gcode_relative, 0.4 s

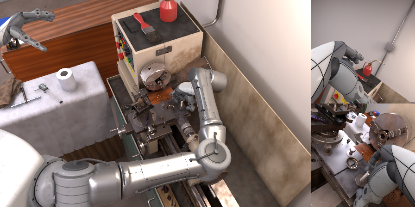R 657 -341 218, -12 4 -99, 32 95 0, 26, tips 15 21 122, 17 80 124, 7 47 80, -11 44 71. L 487 84 642, 37 -85 -37, -91 -27 -31, 104, tips 9 10 133, 25 -112 135, 7 -113 135, -11 -113 131. Camera -83 -548 1252, 55 25 -80, 37 -93 -3

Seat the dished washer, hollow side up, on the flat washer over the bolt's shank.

T1 G91 G1 X-1.2 Y0.9 Z34.0 A-0.1 B-0.4 C-1.0 S25.7
T2 G91 G1 X0.3 Y-0.2 Z-0.1
